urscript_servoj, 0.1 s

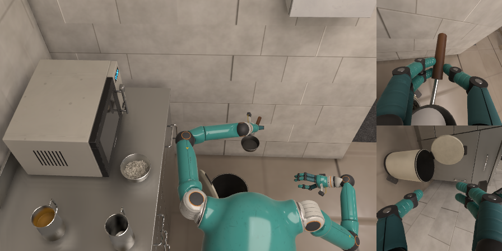R joints 22 45 27 101 109 -88 -78, 419 -313 625, 19 88 -43, 8 42 90, 59, tips 0 -39 146, 12 38 147, -12 38 147. L joints 125 43 -84 90 -126 49 -7, 685 -87 754, 61 -42 -67, -27 -91 32, 11, tips 0 14 144, 12 -14 147, -12 -14 147. Torso joints 233. Camera -552 185 2309, 62 5 -78, 5 -100 -3
servoj([0.3805, 0.7912, 0.4645, 1.7579, 1.9094, -1.5425, -1.3592]) # right
rq_move(135) # right
set_thumb([0.000, -0.039, 0.146]) # right
set_index([0.012, 0.038, 0.147]) # right
set_middle([-0.012, 0.038, 0.147]) # right
servoj([2.1783, 0.7424, -1.4698, 1.5674, -2.1962, 0.8563, -0.1167]) # left
rq_move(233) # left
set_thumb([0.000, 0.014, 0.144]) # left
set_index([0.012, -0.014, 0.147]) # left
set_middle([-0.012, -0.014, 0.147]) # left
set_torso([0.233])

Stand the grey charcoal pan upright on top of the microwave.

rq_move(134) # right
servoj([2.1807, 0.7423, -1.4702, 1.5655, -2.1867, 0.8588, -0.1225]) # left
rq_move(255) # left
set_thumb([0.000, -0.011, 0.131]) # left
set_index([0.012, 0.006, 0.138]) # left
set_middle([-0.012, 0.009, 0.136]) # left
